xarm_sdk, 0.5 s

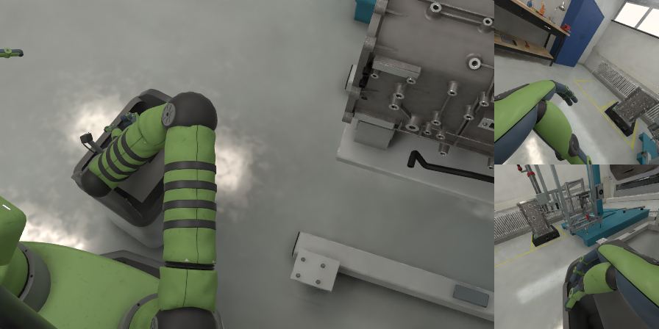R 543 149 544, 47 53 -71, 75 -66 0, 32, tips 15 17 147, 23 65 144, 6 65 143. L 571 405 805, 79 -39 -47, -43 -90 2, 118, tips 15 27 141, 23 -110 144, 6 -110 144. Camera -130 -413 2358, 35 11 -93, 31 -95 0
right.set_servo_cartesian([542.5, 148.9, 544.0, 179.7, -45.2, 48.8])
right.set_gripper_position(234)
right.move_thumb(15.1, 17.4, 146.5)
right.move_index(23.3, 64.8, 143.6)
right.move_middle(5.7, 65.0, 143.4)
left.set_servo_cartesian([571.2, 405.3, 805.1, 177.9, -61.7, -23.7])
left.set_gripper_position(850)
left.move_thumb(15.1, 27.5, 140.9)
left.move_index(23.2, -110.2, 143.8)
left.move_middle(6.1, -110.3, 143.7)

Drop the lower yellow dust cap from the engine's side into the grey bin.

right.set_servo_cartesian([518.4, 121.2, 583.9, 179.7, -45.2, 48.8])
right.set_gripper_position(498)
right.move_thumb(15.1, -1.5, 144.4)
right.move_index(23.3, 82.7, 143.6)
right.move_middle(5.7, 83.0, 143.4)
left.set_servo_cartesian([571.2, 405.3, 805.1, 178.1, -61.7, -23.9])
